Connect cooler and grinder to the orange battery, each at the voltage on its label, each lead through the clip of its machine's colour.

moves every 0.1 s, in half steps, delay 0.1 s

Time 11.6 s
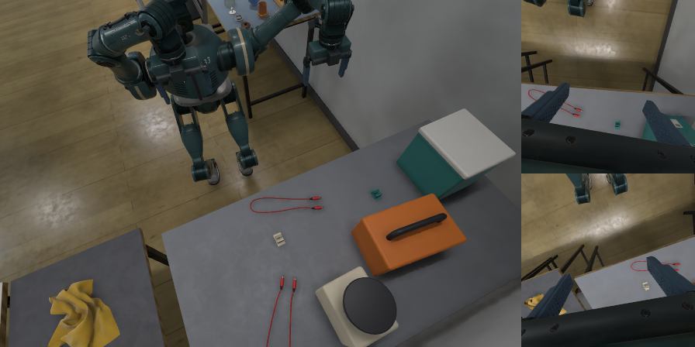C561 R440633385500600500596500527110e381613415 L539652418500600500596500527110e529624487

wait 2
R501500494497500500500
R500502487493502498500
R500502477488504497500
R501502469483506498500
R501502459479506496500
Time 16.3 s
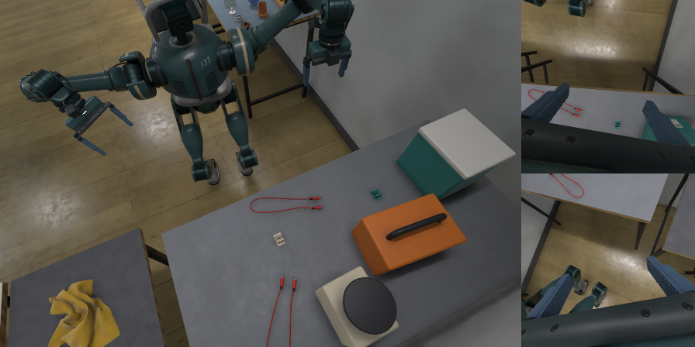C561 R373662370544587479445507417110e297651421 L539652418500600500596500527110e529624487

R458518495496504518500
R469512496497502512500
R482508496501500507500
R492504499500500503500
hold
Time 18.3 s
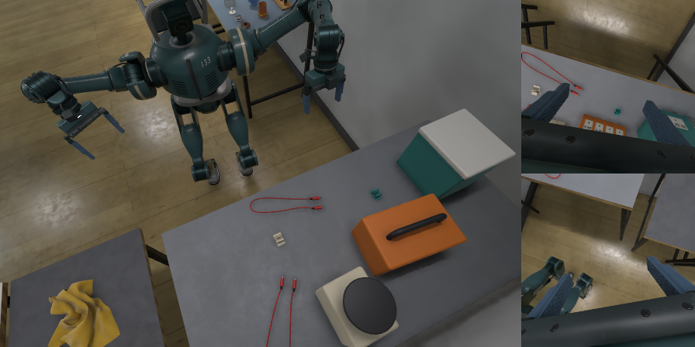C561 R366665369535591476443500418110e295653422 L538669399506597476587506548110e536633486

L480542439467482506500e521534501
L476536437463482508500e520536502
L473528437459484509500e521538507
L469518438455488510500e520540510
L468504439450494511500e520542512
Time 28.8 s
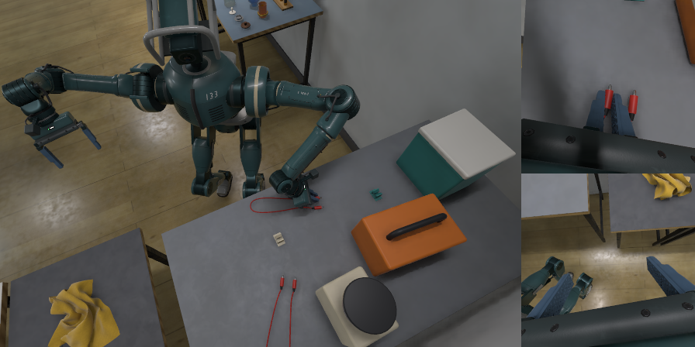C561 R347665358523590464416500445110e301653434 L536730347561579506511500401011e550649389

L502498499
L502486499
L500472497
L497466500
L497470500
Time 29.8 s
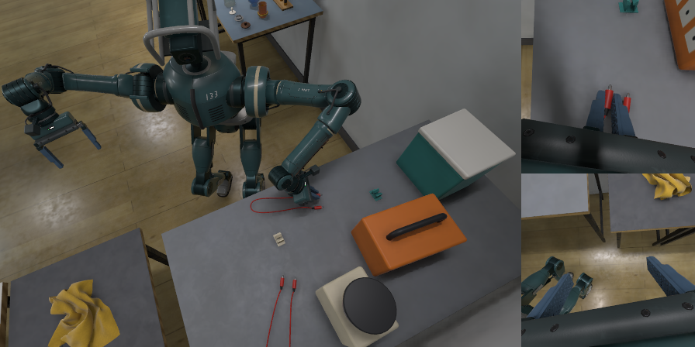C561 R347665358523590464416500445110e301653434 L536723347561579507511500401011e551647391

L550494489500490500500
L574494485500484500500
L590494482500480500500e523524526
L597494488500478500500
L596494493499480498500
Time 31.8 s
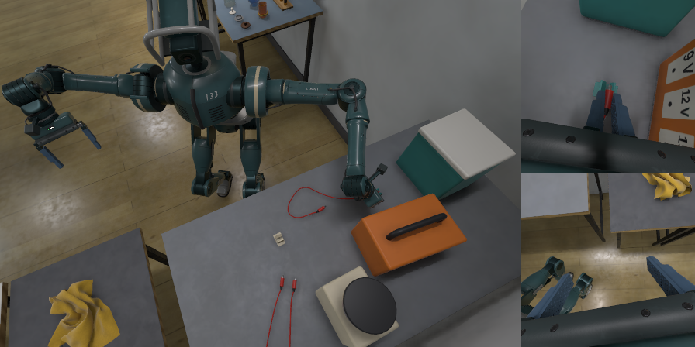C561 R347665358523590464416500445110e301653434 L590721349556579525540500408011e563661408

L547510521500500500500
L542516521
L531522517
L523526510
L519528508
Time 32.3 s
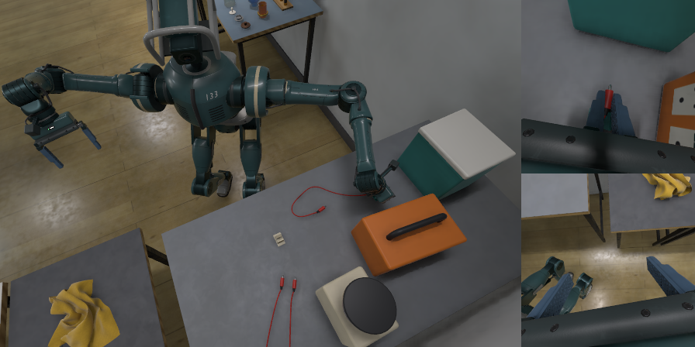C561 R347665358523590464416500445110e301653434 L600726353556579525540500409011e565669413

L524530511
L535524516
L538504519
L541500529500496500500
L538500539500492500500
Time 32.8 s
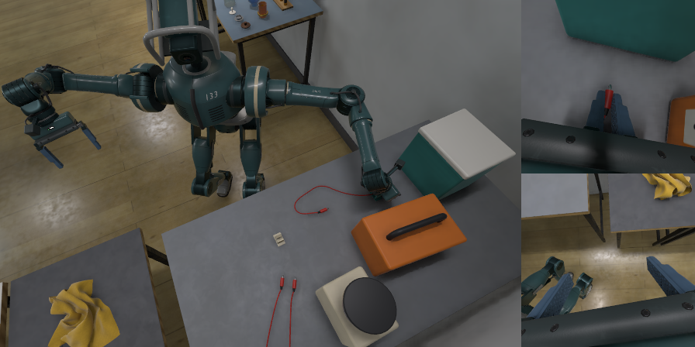C561 R347665358523590464416500445110e301653434 L609730358556579525541500409011e566680418

L524494553
L508488565502502499500e490578559
L494480571500522497500e485570585
L484472571500546497500e481554609
L483468572502560499500e471546622
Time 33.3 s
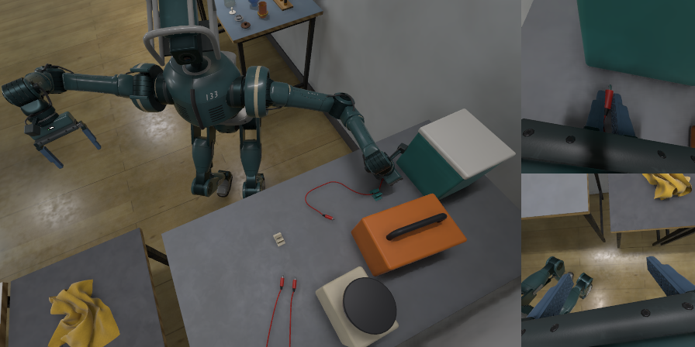C561 R347665358523591465416500445110e301653434 L610726374559579516528499404011e563699436

L489470570502566499500e460544618
L501478566500566500500e449546604
L515484562500568500500e445542589
L530488555502568499500e451528571
L541492546500568497500e463522550
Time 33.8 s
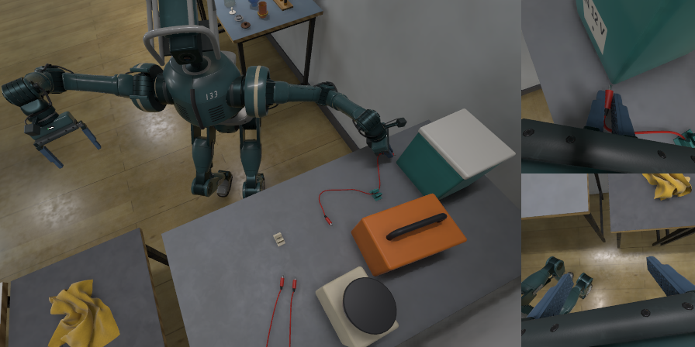C561 R347665358523590464416500445110e301653434 L612720391558579480469499405011e551710462

L551494539500566497500e476522521
L559496533499566498500e494508502
L562498530500568500500e511486494
L563498529502568499500
L558498526500558497500
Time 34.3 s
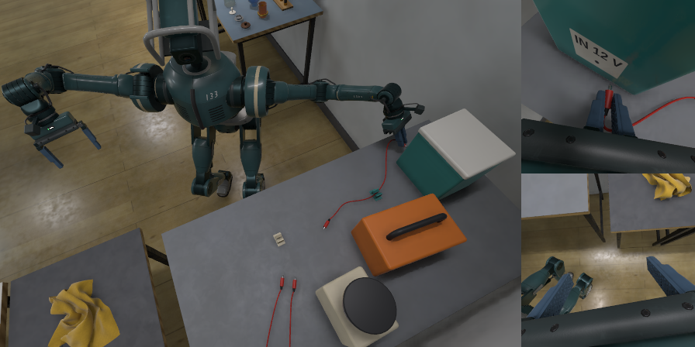C561 R347665358523590464416500445110e301653434 L628720400536579450420499440011e550709463

L548498519500546497500e534468466
L530500512502530499500e524480469
L512500503
hold
hold
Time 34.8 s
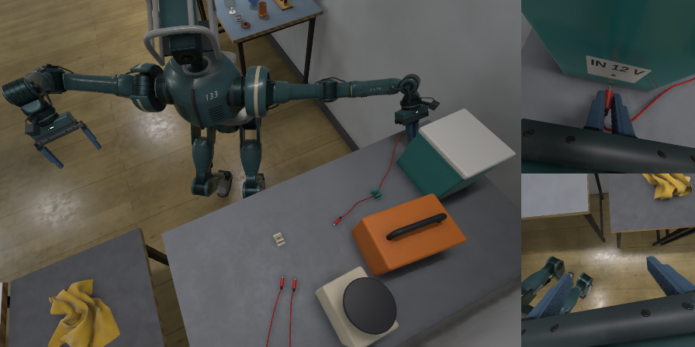C561 R347665358523590464416500445110e301653434 L635719402524579443408499460011e556704457

hold
hold
hold
L500500503
hold
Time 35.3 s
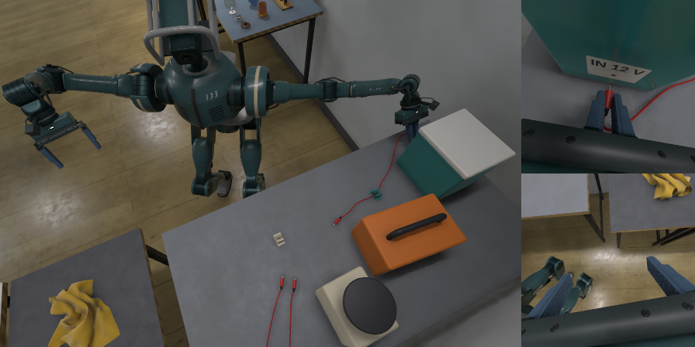C561 R347665358523591464416500445110e301653434 L635719402525579443409500460011e556704458

L498500501
hold
hold
L506502485
L512502470
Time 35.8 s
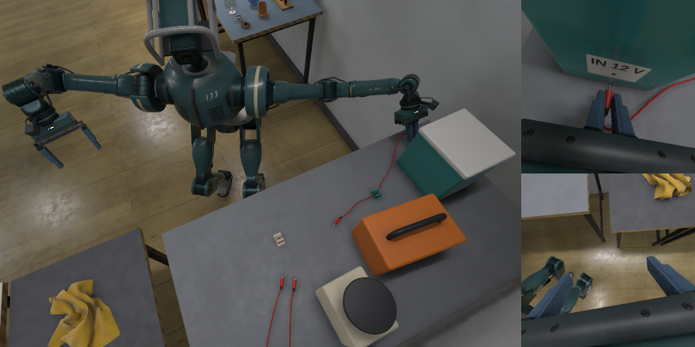C561 R347665358523590464416500445110e301653434 L635719402525579443409499460011e556704457

L514500469
L513500477
L514500479499498498500
L515498473
L515498473496498495500
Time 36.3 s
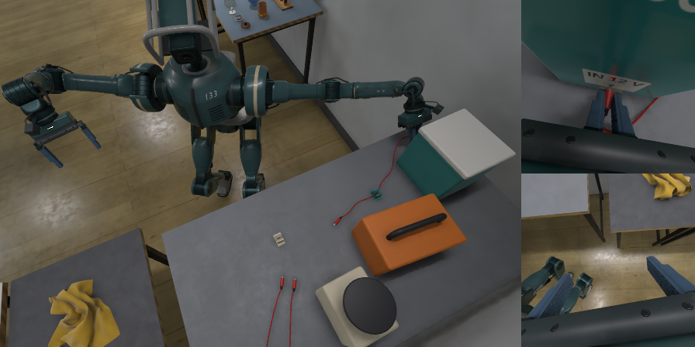C561 R346665358524590464417500445110e301653434 L636720398523580445409498459011e558701454

hold
L509500483
L506500488
L506500488
L506500488
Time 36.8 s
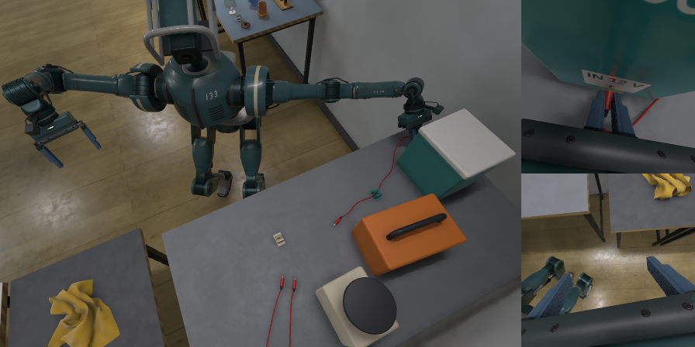C561 R346665358523590464416500445110e301653434 L636720398524580445409499459011e558702454

hold
hold
L502500496
L497500505
L498500507
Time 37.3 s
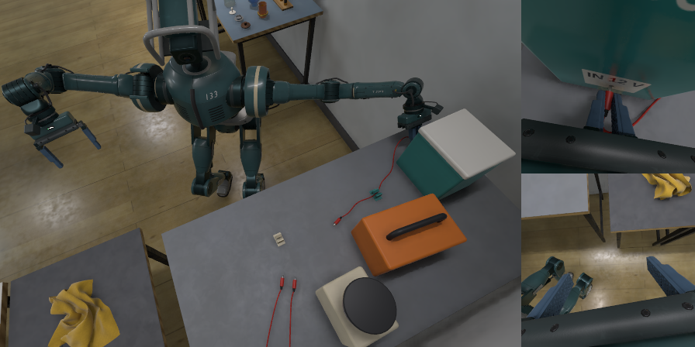C561 R347665358523591464416500445110e301653434 L636720398525579444409500459011e557703455

hold
hold
hold
L497496500
L499492498
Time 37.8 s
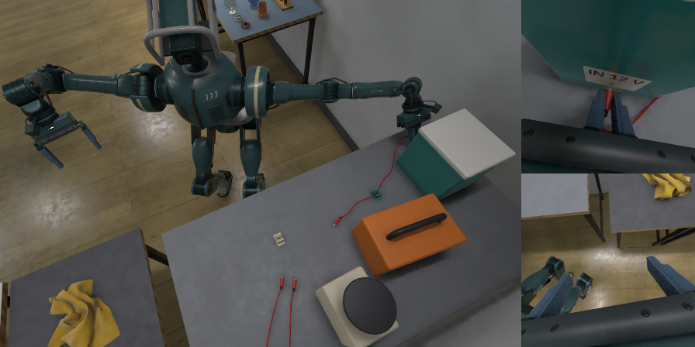C561 R347665358523591464416500445110e301653434 L636719399525578443409500459011e557703456

hold
hold
hold
L501500494
L503500490
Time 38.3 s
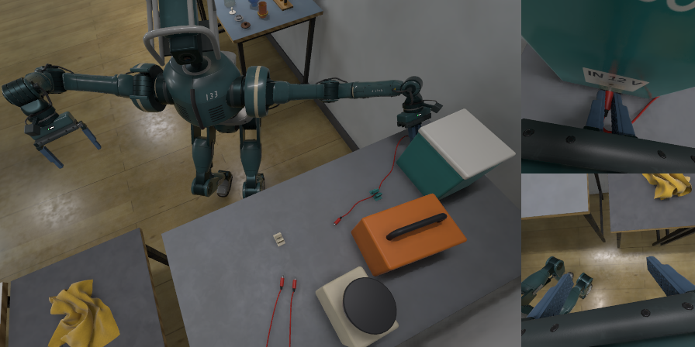C561 R347665358523590464416500445110e301653434 L636719399525578443409500459011e557703455

L505500486
L506498482
L507500479
L508502478
L507502479
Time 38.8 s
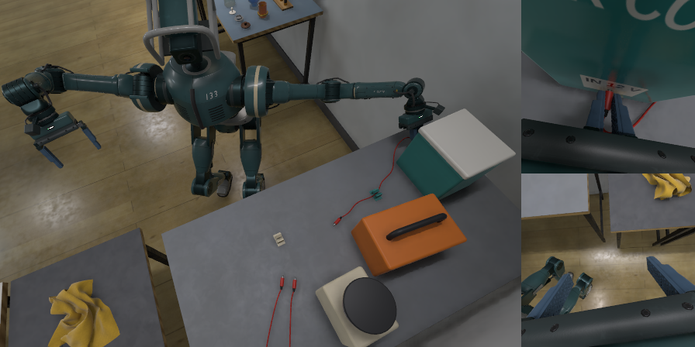C561 R347665358523590464416500445110e301653434 L637719396525579444409500459011e558701453

L505502486
L501502494
L498502501
L498502501
L498500501
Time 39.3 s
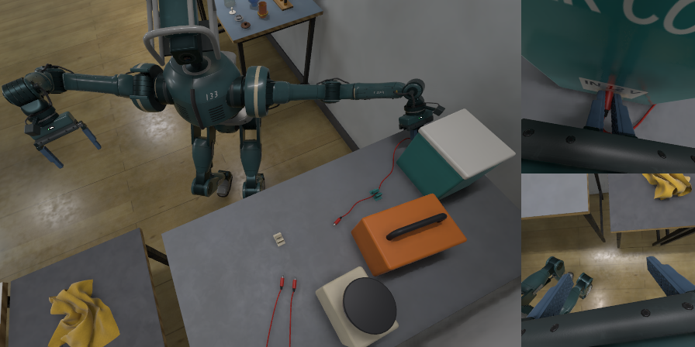C561 R347665358523590464416500445110e301653434 L637719396526578443409500459011e558702454

hold
hold
L498500501500502500515
hold
hold
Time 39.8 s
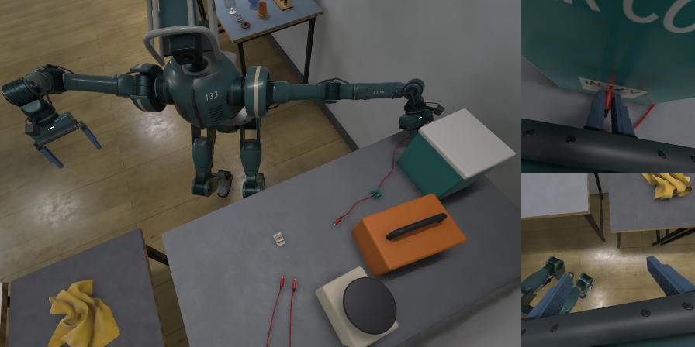C561 R347665358523591464416500445110e301653434 L637719396525578443409500459011e558702454

L498500501
hold
hold
hold
hold
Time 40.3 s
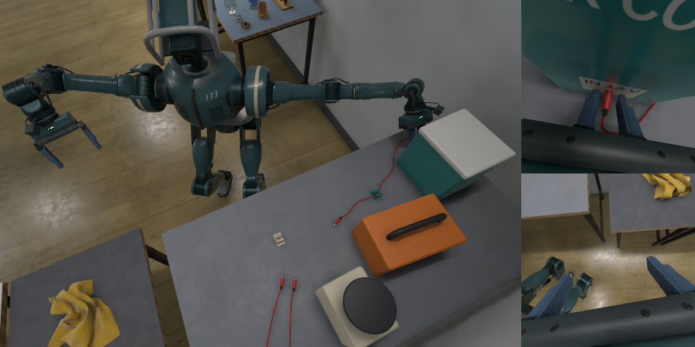C561 R347665358523590464416500445110e301653434 L637719396525578443409500460026e558702454

L496498511
L487492528
L484480538
L486466531e495502509
L491466517e500502497
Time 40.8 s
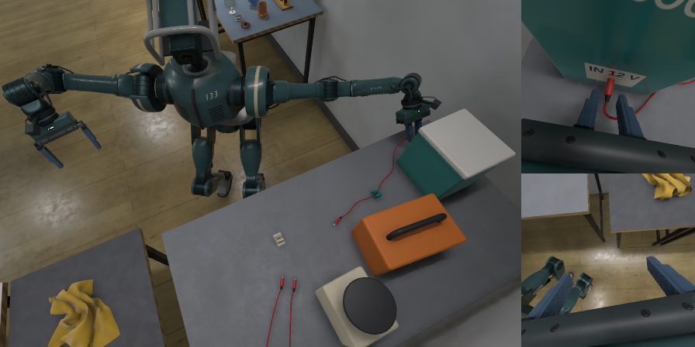C561 R347665358523590464416500445110e301653434 L634714403525578443409500459026e556703458

L495482507
hold
hold
hold
L477498487500506500500
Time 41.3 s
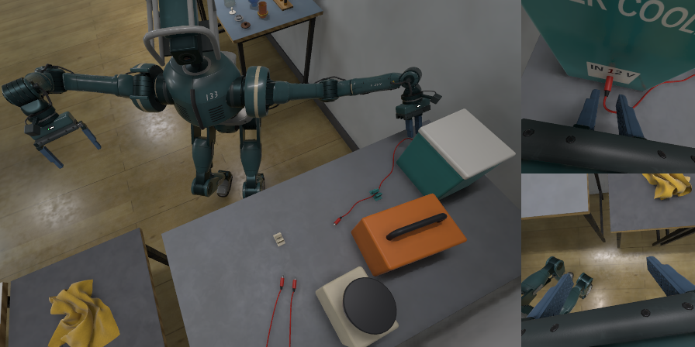C561 R347665358523590464416500445110e301653434 L634712403525578443409500460026e556703457

L448494472502514499500
L418494457502524499500
L398498445499530498500
L391502435500536500500
L392506427500538500500
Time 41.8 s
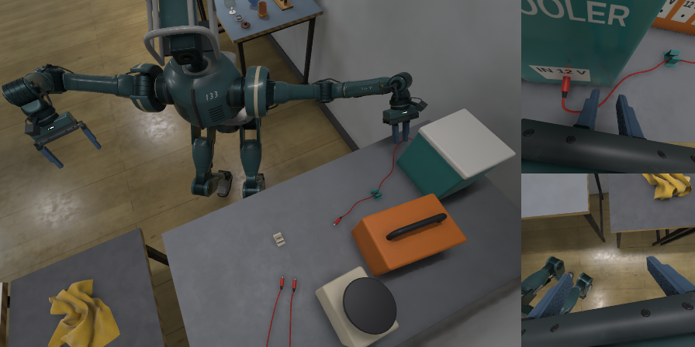C561 R347665358523591464416500445110e301653434 L613712392514578440402502480026e552709460

L397510418498542501500
L404514410498544501500
L409512403501546502500
L413510398501546502500
L416512396498546501500
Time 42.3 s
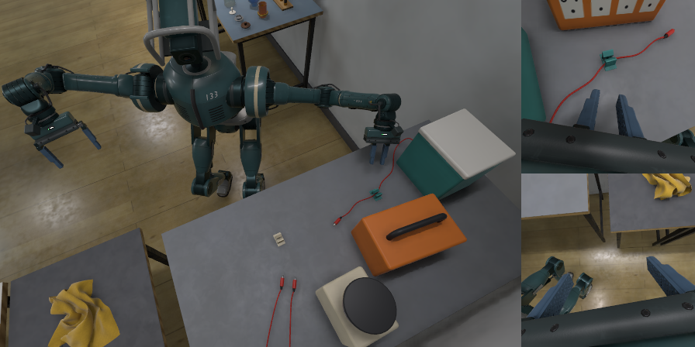C561 R347665358523591464416500445110e301653434 L588715368490579439402501519026e555710453

L419516396498546501500
L421516396500546503500
L425516398501546502500
L427516400500546500500
L426514403498544501500
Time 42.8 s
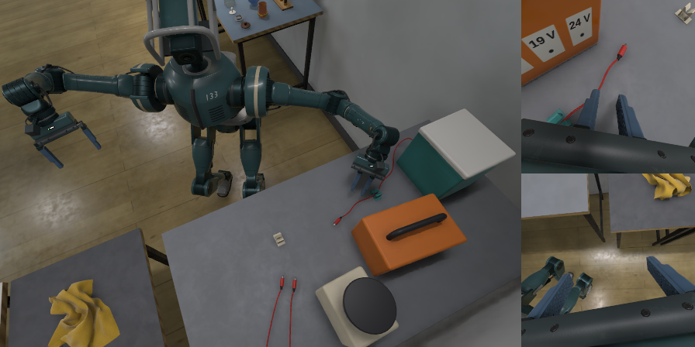C561 R347665358523591464416500445110e301653434 L567719342465579449418500557026e562700436

L441514422498536501500
L461512444500524500500
L482508471499512498500
L494502489497504500500
hold
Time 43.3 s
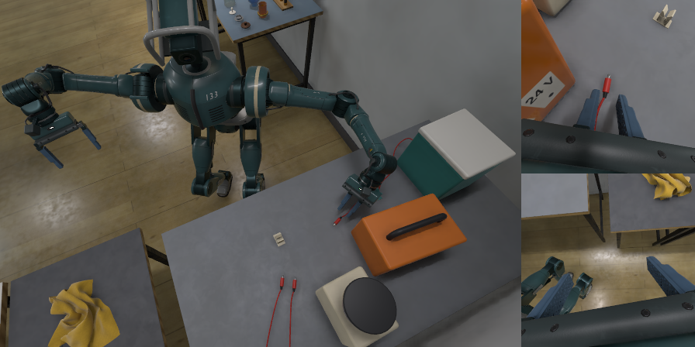C561 R347665358523590464416500445110e301653434 L558722329456579457430500572026e565690425

hold
L502500499500500500500
L500502497
L493510488
L486520478
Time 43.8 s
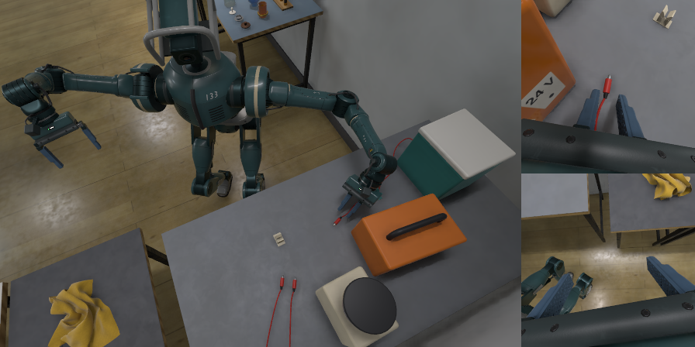C561 R347665358523590464416500445110e301653434 L557722328456579457430500572026e565689425

L481524476
L482526481
L487524487
L494522492
L498516497
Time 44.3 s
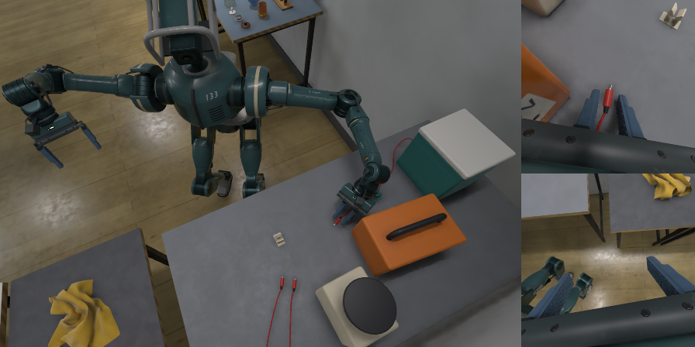C561 R347665358523591464416500445110e301653434 L554729324456579457430500572026e566685422

L499508498
hold
L500502500500500500474
hold
hold
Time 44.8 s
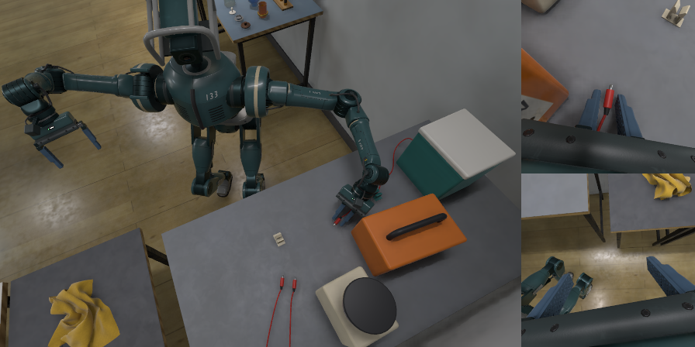C561 R347665358523590464416500445110e301653434 L553730324456578457431500572014e566685422

hold
hold
hold
L500500500
L500488500
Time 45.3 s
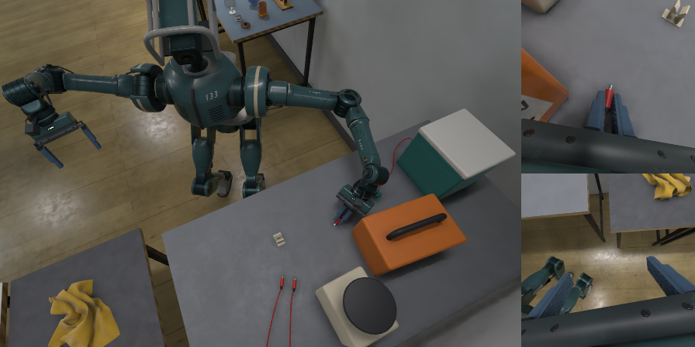C561 R347665358523590464416500445110e301653434 L553730324456579457430500572011e566685422

L500476500
L500468500
L500470500
L500482500
L500492500
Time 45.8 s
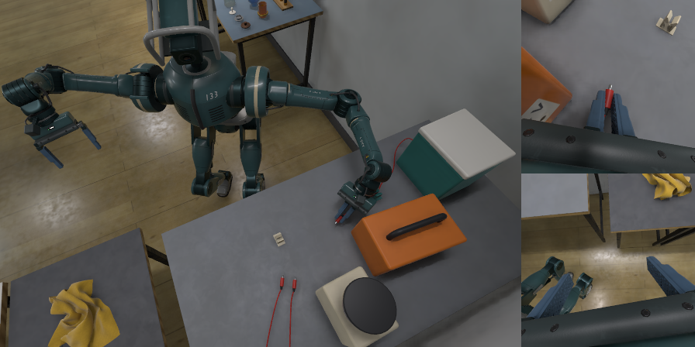C561 R347665358523590464416500445110e301653434 L553723324456579457430500572011e566685422

hold
hold
L512500503501478502500
L523498507501454502500
L533496510500438500500
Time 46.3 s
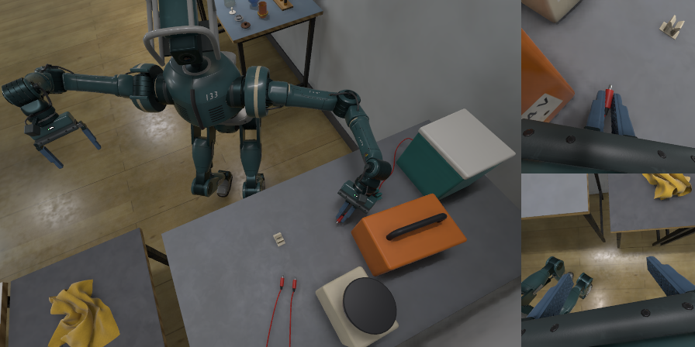C561 R347665358523591464416500445110e301653434 L556723324462579451420499560011e565690425

L536494510499434498500
L539494510500432500500
L541494514500430500500
L546494517500430500500
L553494522500430500500
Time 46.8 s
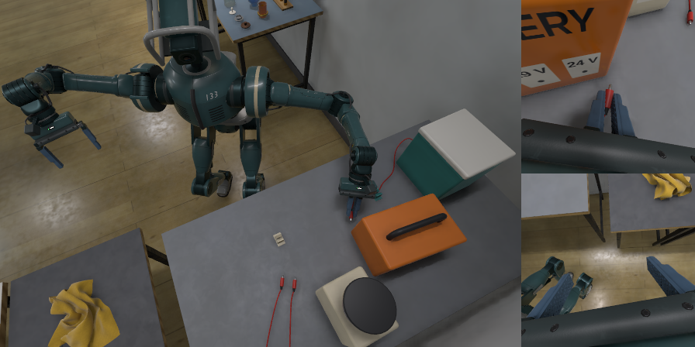C561 R347665358523590464416500445110e301653434 L568721329502578438400500497011e563698434

L565492525501432502500e500498513
L576492529500436500500
L589492529500460500500
L597496526
L586496519500506500500
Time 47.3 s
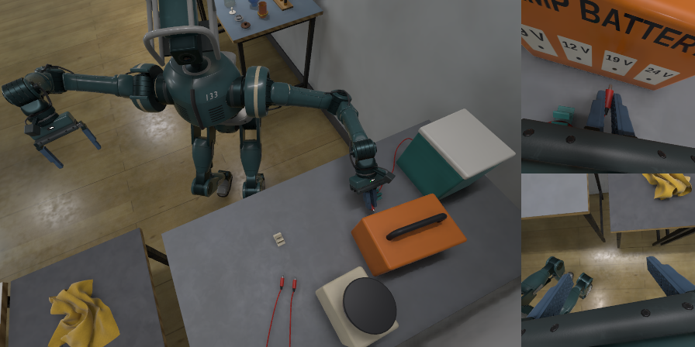C561 R347665358523590464416500445110e301653434 L590720335523579443408499462011e563699437

L565498512500514500500
L536498507500512500500
hold
hold
hold
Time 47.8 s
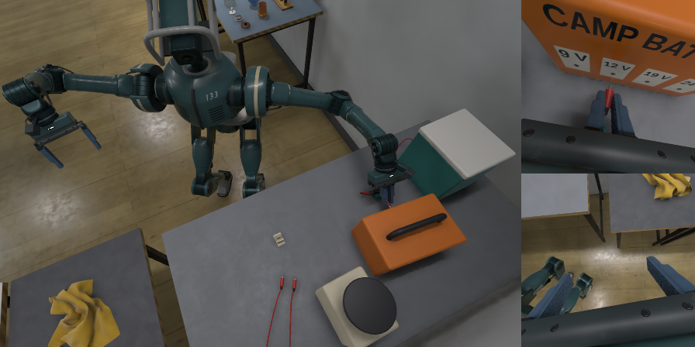C561 R347665358523590464416500445110e301653434 L596719337519578441405499468011e563700436

hold
L506500488502500499500
L508498478
L505498481
L502500493
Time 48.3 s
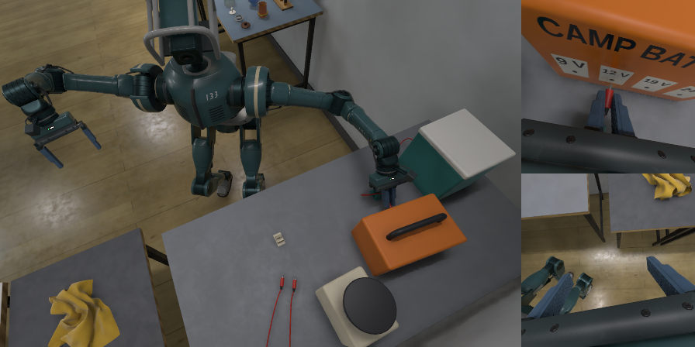C561 R347665358523591464416500445110e301653434 L597719334520579442405500468011e564697434

hold
hold
L502498493
L503498488
L505498483
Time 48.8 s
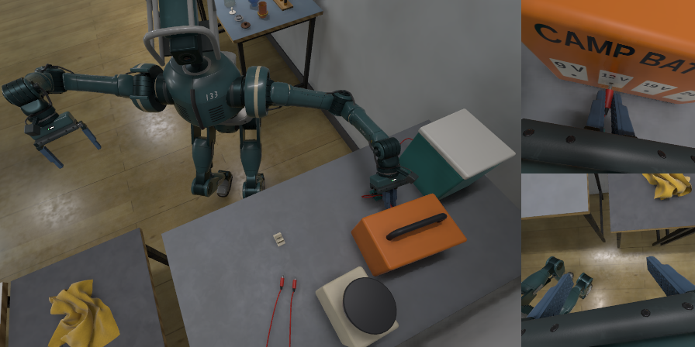C561 R347665358523590464416500445110e301653434 L598719332520579442405500468011e564696433

L505500483
L508500481
L508500478
L508500481
L507500487
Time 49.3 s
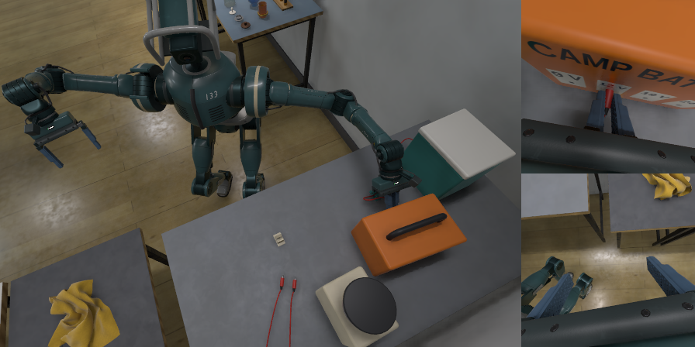C561 R346665358524590464416500445110e301653434 L598719330519580443405500468011e565693430

L505500493
L502500499
L500500500
hold
hold
